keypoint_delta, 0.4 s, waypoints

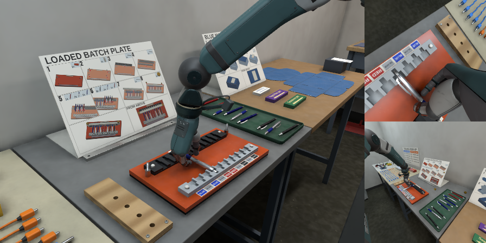R 45 416 668, 28 83 48, -55 55 -63, 8, tips 15 30 125, 15 63 124, 7 43 70. Base. Camera 460, 2 42 91, 100 -5 0

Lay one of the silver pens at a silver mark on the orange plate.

R496475497505495506495505494t500496500i499512502m499500503 B500500500
